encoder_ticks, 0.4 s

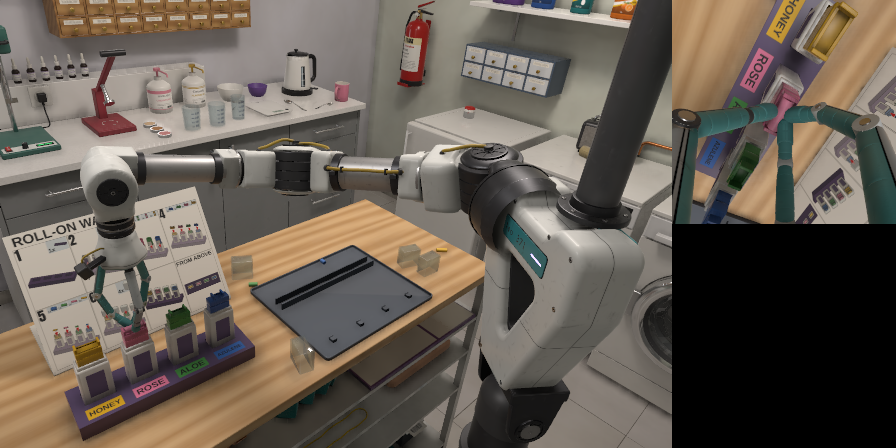R joints 76 36 -65 64 -108 99 -99, 660 -232 167, 2 1 -100, 55 -84 0, 4, tips 0 -13 199, 5 4 199, -4 4 199. Torso joints 439. Base. Camera 395 517 811, -13 -86 -49, -99 11 6
2915,2456,1313,2774,815,3170,918,4,0,-13,199,5,4,199,-4,4,199,439,0,0,2048

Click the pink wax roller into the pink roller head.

2911,2452,1311,2765,813,3164,914,0,0,-3,196,-7,-3,195,8,-5,194,439,0,0,2048
